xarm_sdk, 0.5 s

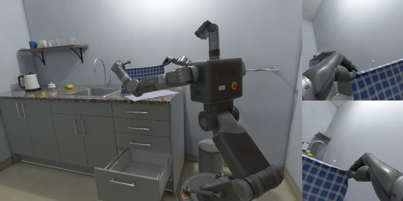R 747 -57 1166, 73 37 -57, 61 0 79, 0, tips 15 41 125, 20 53 126, 4 48 126, -12 47 122, -28 49 109. L 742 359 1166, 67 -53 -52, -62 -2 -78, 0, tips 14 -42 124, 23 -49 125, 5 -48 126, -13 -47 122, -28 -49 109. Camera -811 829 1250, 88 -41 -24, -43 -90 -6
right.set_servo_cartesian([747.1, -56.6, 1165.5, 125.9, -13.2, 107.3])
right.set_gripper_position(0)
right.move_thumb(15.2, 41.4, 125.4)
right.move_index(20.3, 53.1, 126.4)
right.move_middle(4.1, 47.8, 125.7)
right.move_ring(-12.4, 47.2, 122.0)
right.move_little(-27.9, 48.9, 109.2)
left.set_servo_cartesian([741.9, 359.3, 1165.8, -123.8, -20.1, -115.2])
left.set_gripper_position(0)
left.move_thumb(14.2, -42.1, 124.1)
left.move_index(22.9, -49.4, 125.4)
left.move_middle(4.9, -48.0, 126.2)
left.move_ring(-12.7, -46.9, 122.0)
left.move_little(-28.0, -48.8, 109.5)

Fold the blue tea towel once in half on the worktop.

right.set_servo_cartesian([689.8, -55.9, 1094.6, 130.8, -14.4, 106.0])
right.move_thumb(17.6, 66.2, 115.0)
right.move_index(19.5, 37.8, 120.0)
right.move_middle(4.5, 41.1, 122.2)
right.move_little(-27.5, 49.4, 109.1)
left.set_servo_cartesian([680.4, 359.3, 1096.7, -124.6, -27.1, -123.1])
left.set_gripper_position(2)
left.move_thumb(17.6, -63.5, 114.7)
left.move_index(20.0, -37.6, 119.8)
left.move_middle(4.9, -40.6, 121.8)
left.move_ring(-12.7, -47.2, 122.0)
left.move_little(-27.9, -49.3, 109.5)
